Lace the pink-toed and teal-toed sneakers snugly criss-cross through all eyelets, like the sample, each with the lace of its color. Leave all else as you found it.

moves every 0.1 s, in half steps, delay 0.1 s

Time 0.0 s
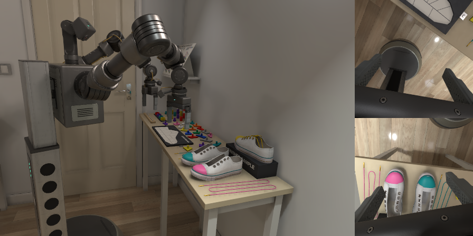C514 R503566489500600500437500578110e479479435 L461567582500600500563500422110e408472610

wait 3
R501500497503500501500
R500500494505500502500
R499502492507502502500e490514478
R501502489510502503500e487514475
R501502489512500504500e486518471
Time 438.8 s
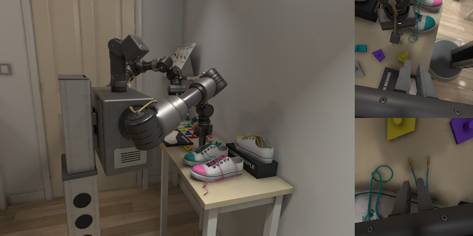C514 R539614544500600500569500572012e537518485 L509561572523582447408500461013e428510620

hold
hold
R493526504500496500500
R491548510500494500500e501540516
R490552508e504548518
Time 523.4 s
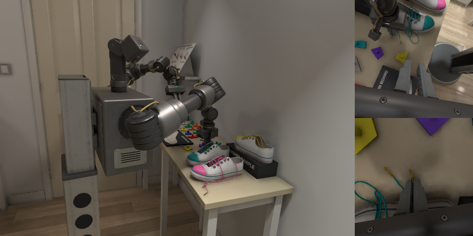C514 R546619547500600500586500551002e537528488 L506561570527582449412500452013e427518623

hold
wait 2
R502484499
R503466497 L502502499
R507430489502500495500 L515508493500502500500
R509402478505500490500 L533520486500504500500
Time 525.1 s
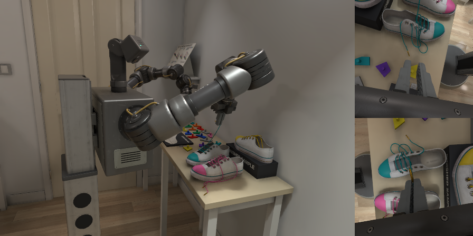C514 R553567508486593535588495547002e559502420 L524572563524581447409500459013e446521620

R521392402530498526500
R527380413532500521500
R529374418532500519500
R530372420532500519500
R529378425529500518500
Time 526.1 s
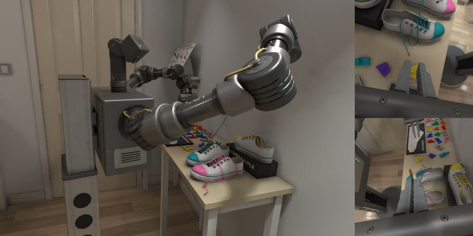C514 R564516469462559571588500547002e549506375 L525572563524581447409500459013e447521620

R502488495503500501500
hold
hold
hold
hold
R500500500
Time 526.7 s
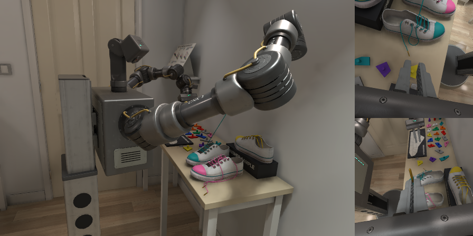C514 R564513468461557573588500547002e549506374 L525572563524581447409500459013e446521620

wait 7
R497522503492500496500
R492548509484500491500
R487592519471500484500
R481628525459502480500e506486525
R479648530452502476500
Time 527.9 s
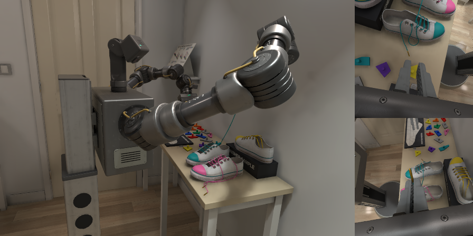C514 R563525470466568565589500547002e549505375 L525572563524581447409500459013e447521620

R479650530451504474500
R479650537451504474500
R479648545451504474500
R479638562449504475500e526472652
R478628579447504476500e517472693
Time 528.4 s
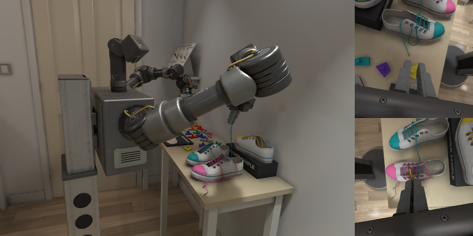C514 R558561479484594531590500544002e554501392 L525572563524581447409500459013e447520620

R477620594447504474500e502482728
R479618598447504474500e480500746
R488606595451502474500e447506742
R499590585454502478500e426520724
R508566567464502481500
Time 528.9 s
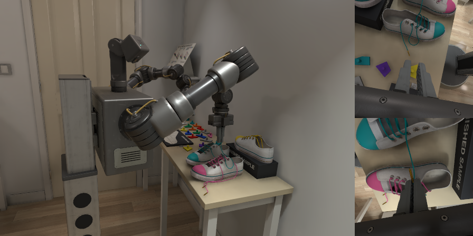C514 R554590501505599488591501541002e552498445 L525572564524581447409500459013e447520620

R509550550474500486500
R506532530485500493500
R503518516492500496500
R500506506
hold
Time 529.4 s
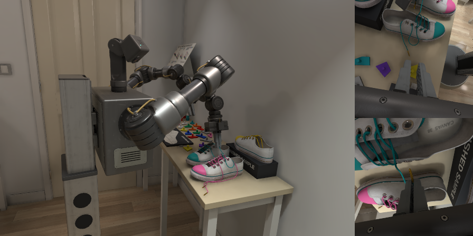C514 R555599510513595471592500540002e540506474 L525572563524581447409500459013e447520620

R500500500
hold
hold
hold
R498500505500498500509
R498502511500496500500
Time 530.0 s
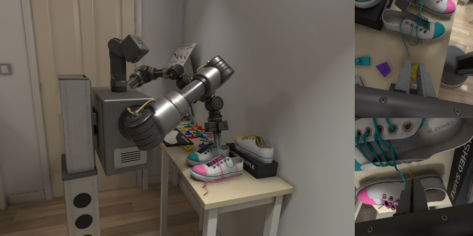C514 R555600511513595471591500540002e540506474 L525572563524581447409500459013e447520620

R496504514
R496504514
R494504513
R493504511
R493504511
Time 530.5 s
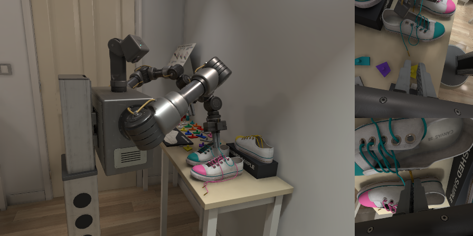C514 R554600514513595471591500542003e538507477 L525572563524581447409500459013e447520620

R495504510503500501500
R498506507516498503500
R499508504530498507500
R500506500539500510500
R500506500542500511509 L502500495
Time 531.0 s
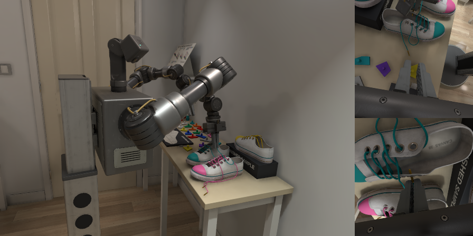C514 R553602516511598483590497543003e542507473 L524572564524581447409500459013e446520620

R499506503542498511500 L507506489
R498504505541496509500 L512512479504500501500
R498502505541496509500 L526524457510500499500
R499502503542496511500 L538534437514500497500e562490470
R498502501540496512500 L545542421516498499500
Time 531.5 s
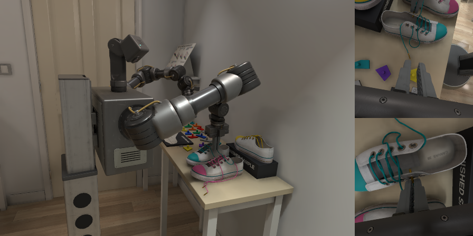C514 R553603517503598518590489542003e558510450 L528575558524583450409502459013e451520618

R498502501540494512500 L548546416516498499500
R497502503539494514500 L549548414518498498500
R498504505537494517500 L550550411518498496500
R497502503536494517500 L549546414518496496500
R498502501535494516500e518558424 L546542423516496497500e582496425
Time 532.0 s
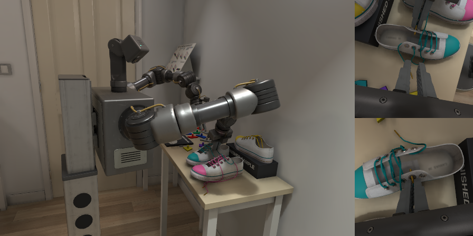C514 R552603518491587548590486542003e568522427 L540587537526589463409510459013e472519606

R500502500523496511500 L532528445512498498500e558494442
L518518466e534496463
L508508487
L501504497
hold
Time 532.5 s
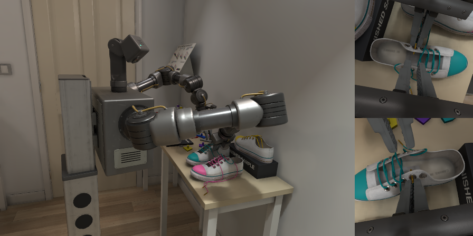C514 R552604517484579559590486542003e570530417 L546593527528591469410513458013e485519594

hold
hold
hold
hold
L507522496502500499500
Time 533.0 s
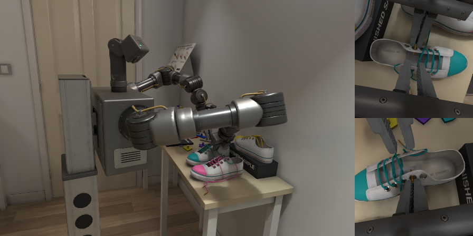C514 R552604518484579559590486542003e570530417 L546593527528591469410513459013e485519593

L513542489502498499500
L516552486502498499500
L516544486
L511532490
L506522492
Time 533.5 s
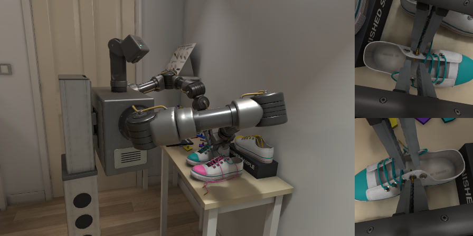C514 R552604518484579559590487542003e570530417 L549602524528591470410514458013e489524591

L503512497
hold
hold
L500500500500500500488
hold
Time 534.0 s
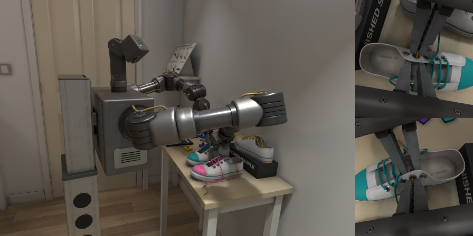C514 R552604518484579559590486542003e570530417 L549604524528591470410514458013e491526590

hold
hold
hold
hold
hold
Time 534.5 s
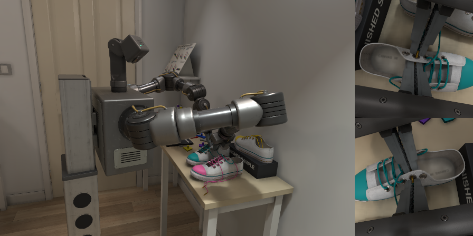C514 R552604518484579559590486542003e570530417 L550604524528591470410514458003e491526590

hold
hold
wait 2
R498500501500500500510 L500500500500500500509
R498500501500500500509
hold
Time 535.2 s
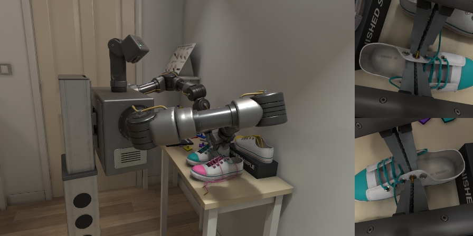C514 R552604518484579559590486542003e570530417 L549604524528591470410514458003e491526590

R500500500
hold
R501496497
R502490493
R509474484 L499502504504500505500
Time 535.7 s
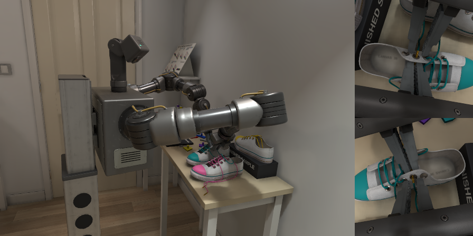C514 R552603517484579559590486542012e570530417 L550604524528591470410514458003e491527590

R518456473 L499508509511500513500
R534436463 L497514510522502522509
R550424460 L496518508534502531500
R550430466 L496520508539500533500
R539448478 L496522508538500531500
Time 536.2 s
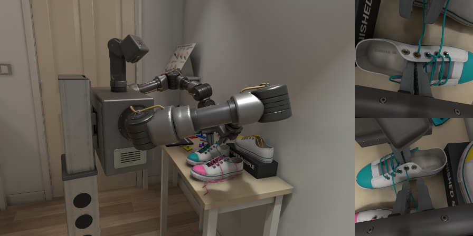C514 R560590510485579559590486542012e568524408 L549606525513598485408506460004e496523581

R522472490 L498522505527502523500
R510488499
L499504503
hold
hold
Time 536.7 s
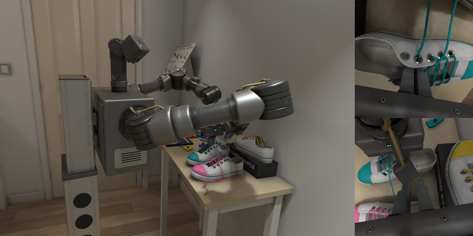C514 R564585508484579559590487542012e566520404 L549609526500600500408500461004e503521564

hold
hold
R502502499
L500500500
hold
hold
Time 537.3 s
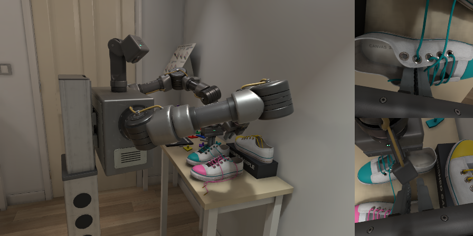C514 R564585508484579559590486542012e566520404 L548609526500600500408501461003e503521564

hold
hold
hold
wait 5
R499500498 L500500500500500500490
R497492484499498503500
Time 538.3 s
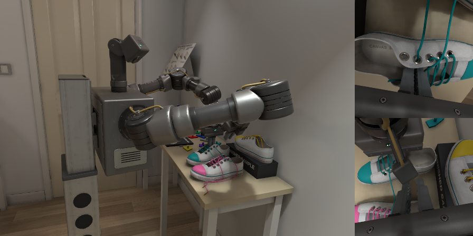C514 R564585508484579559590486542012e566520404 L549609526500600500408501461003e503521564

R492482465496496506500 L501500502503500501500
R488466434491494510500 L504502507515498506500e510490456
R486458414487492513500 L509504514527496512500e517482414
R487460420488492515500 L522502520532490514500e521486387
R491472442491492511500 L533496523527486512500e521504389
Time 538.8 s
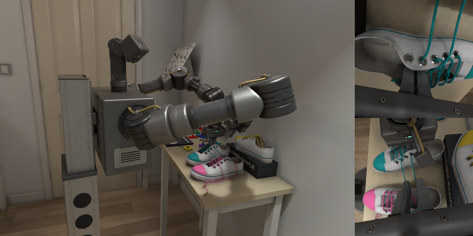C514 R561578495477581553588495546012e564517396 L550610528495599511408500460003e505519556

R495486472 L544492523516486505500e513512421
L546490524506490494500
L541476526495500474500
L531464530491508455500
L521462544492516446500
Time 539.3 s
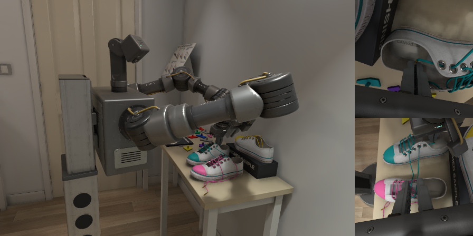C514 R561576489472582550587500549012e562515392 L560607534500598519412509454003e508519543

L510474556497518448500
L495496565504514469500
L479518568511508490500
L468548566518502509500
L457564561520496521500
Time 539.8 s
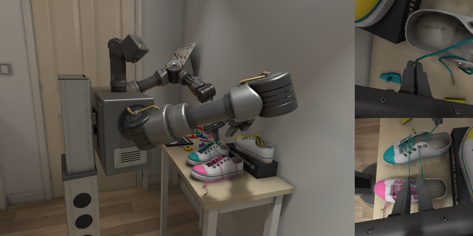C514 R560576489472582550587500549012e562515392 L559605548529594519413534464003e498512569

L442552554518484534500
L424526551515470544500e521512461
L413506549515462550500e520506453
L414500544515460550500e522504442
L437506526511468539500e521514451
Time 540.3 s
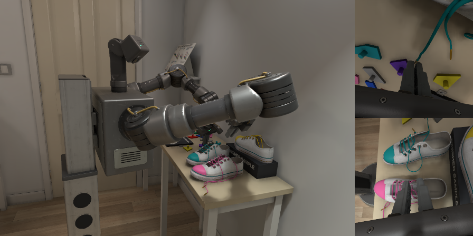C514 R561576489472582550587500549012e562515392 L543613561493594534414512451003e502517565

L466516505504476524500e519522464
R500500500 L495530485494488506500
L514538474488496496500
L516536478489500491500
L510526486492500494510
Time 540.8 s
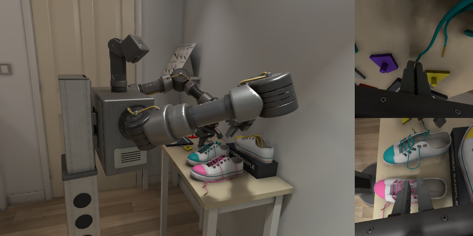C514 R561576489472582550587500549012e562515392 L539619560477593530420500439003e505522559

L502514495
L501506497497500499500
hold
R499500503 L500498500
R493504517497498497500 L498486501
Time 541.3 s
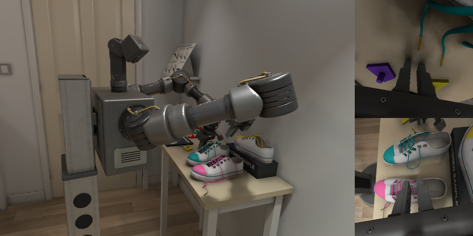C514 R561576489472582550587500549012e562515392 L539622559479594528421500439013e506524561

R486508539492496494500 L498468501499500498500
R472514573483492487500e506460604 L491436505492506494500
R461520602477488482500e498450651 L484408510480514490500
R451524622474484479500e486450682 L470384517466522482500
R449526629474482479500e470460696 L458376519458528476500
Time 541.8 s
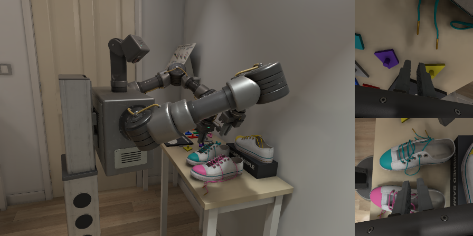C514 R555579504476589539584498555012e563509410 L538609559485597521417499444013e500515567

R450526627472482480500 L444376521452524470500
R452528620472482480500 L436382522449516469500e327454650
R458540605475482481500 L424388524447504469500
R465556588479482482500 L418392526445498470500
R474578562484482484500 L414394525444494473500
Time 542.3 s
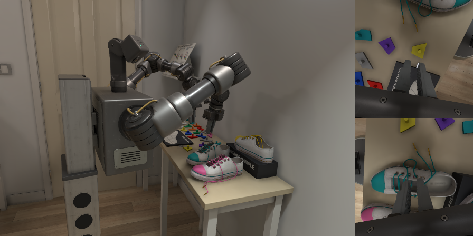C514 R544587533487598514574500567012e550503457 L523580565511598482410502456013e464500600

R483592542487482486500 L417400524445492474500
R489600531489482485500 L436422517456494481500
R492594526489484487500 L458450512471496489500
R494574521492486490500 L480474505485498494500
R498550511496490493500
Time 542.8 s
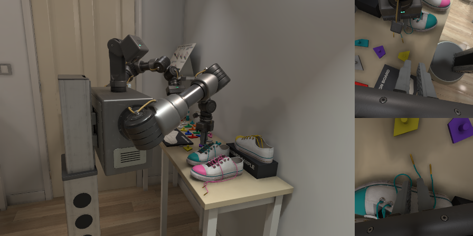C514 R540609543498600502564500577012e539514480 L507561570528583452413501451013e426511620

R498524505
hold
hold
hold
R500500500
R500504500
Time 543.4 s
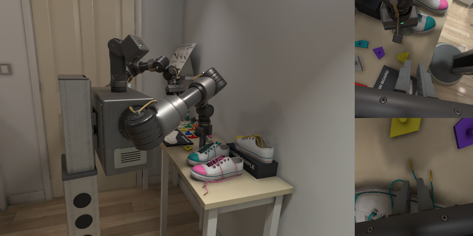C514 R539614544500600500561500579012e536518485 L507561570529582451413501451013e424512621

R495524504498498501500e501526510
R491544510498496501500e506550517 Le499492496
R488548508e506552517
R495538504
R498522501
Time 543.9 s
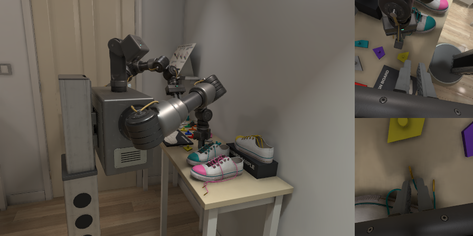C514 R538621545500600499560501580012e537525487 L507561570529582451413501451013e424511620

hold
R500504500
R500502500500500500488
hold
hold
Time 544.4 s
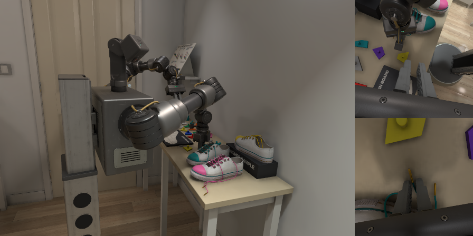C514 R538623546500600500560500580003e537527488 L507561570529582451413501451013e424511620

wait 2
R499496498
R499488498
R499476498
R500472500
R500480500
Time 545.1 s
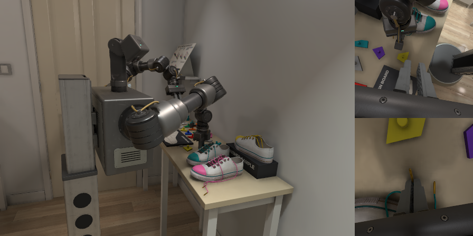C514 R538621545500600500560500580002e537526488 L507561570529582451413501451013e424511620

hold
hold
hold
R501486497
R503468497501502497500 L504502499500502500500
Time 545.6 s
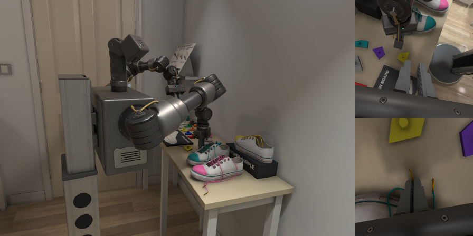C514 R538619545500600500560500580002e537524487 L507561570529582451413501451013e424511620

R511434490502514495500 L520510495500506500500
R521408480506530492500 L544522491498512501500
R536384469509548490500 L580540486498518501500
R544380455514556491500 L604552482496524501500
R545386434522548501500 L597550482498522501500
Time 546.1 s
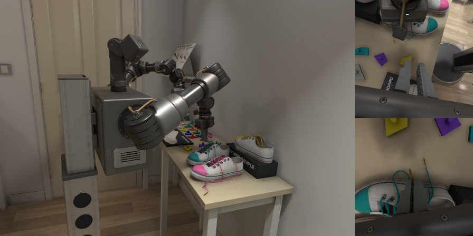C514 R543599541506600504576493565002e539513480 L517566568524582447409500459013e433511619

R540398412528532514500 L571536486497516499500
R534406395534516526500 L535518492499508498500
R529412387537506534500
R529416380538500538500
R528416383536498536500
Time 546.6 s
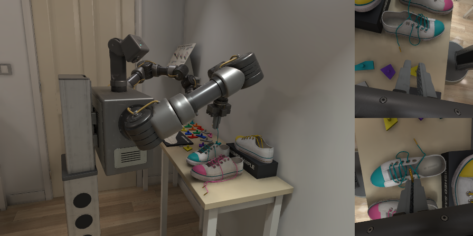C514 R552575519493596529589493545002e556503442 L529572566518581444405499468013e451512615

R529408393534498531500
R528398404529498524500e491510351
R526388415525498517500e476494379
R526382421522498514500
R526382428520498510500
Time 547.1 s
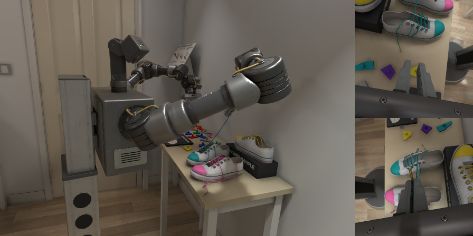C514 R559551494474582551589500545002e560507400 L529572566518581444405500468013e451513615

R525390432518498511500
R519412445516500509500
R514436459515500507500
R509460478510500505500
R506478487508498504500
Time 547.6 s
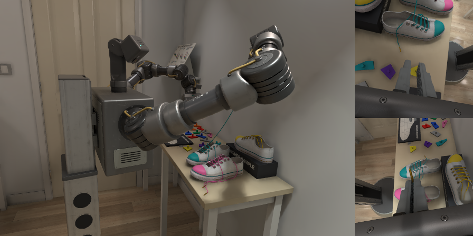C514 R564529481468571563589500545002e554504385 L529572566519581444405500468013e451513615

R502490495
hold
hold
hold
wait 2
R500498500 L500498500
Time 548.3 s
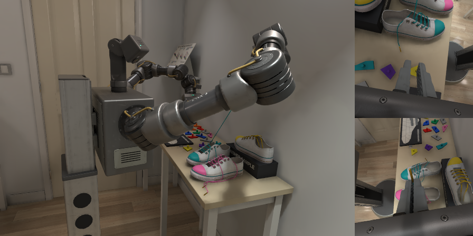C514 R564527480467570564589500546002e553504384 L529572566519581444405500468013e451513615

hold
hold
hold
R496518499495502498500
R491542499487502494500
R485580501477502489500
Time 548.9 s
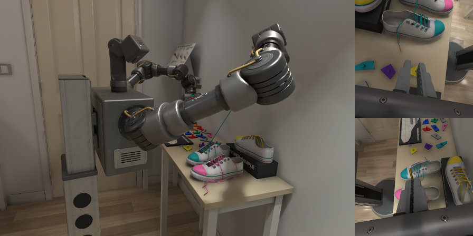C514 R564529480468571563589500545002e553504384 L529572566519581444405500468013e451513615

R480612503468502486500
R476634504462504481500
R475640506457504481500e517494549
R477634520455506479500e518484585
R480624541453508480500e520478626
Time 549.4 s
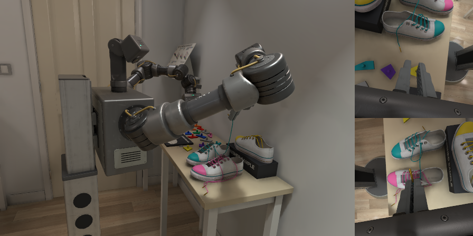C514 R559558481480589540590501543002e556505390 L529572566518581444405500468013e451512615

R485612562451510479500e515478668
R488602578449510479500e494470701
R493596585451512479500e472476715
R499592583455512479500e458498713
R507582576467508484500
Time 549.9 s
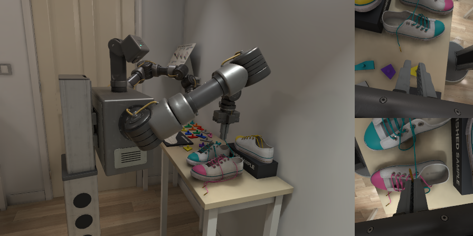C514 R556584497498600501594502534002e557500430 L529572566518581444405500468013e451512615

R514572567477504489500
R517558551487502494500
R512544536492500496500
R505528521495500498500
R500516513
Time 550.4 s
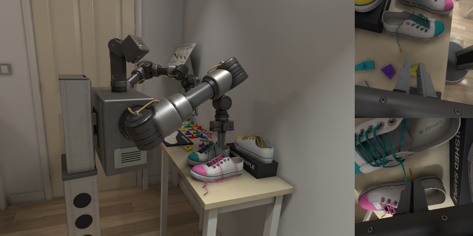C514 R559599510505599485595500532002e550507462 L529572566518581444405500468013e451512615

hold
R501502502500500500500
hold
hold
hold
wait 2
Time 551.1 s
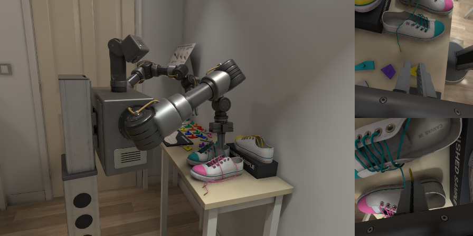C514 R559600512505598483595500532002e549509465 L529572566519581444405500468013e451512615

hold
R500498500500500500509
R501498504500496500500
R503500508500492500500
R501502510500492500500
R499502511
R497502510
R495502510
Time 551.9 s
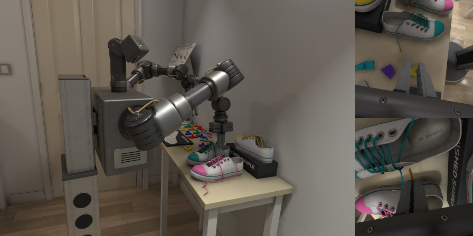C514 R559601513506598484593500536003e548509467 L529572566519581444405500468013e451512615

R496502512
R496502512
R496502512
R496504512503500501500
R496506508515500506500
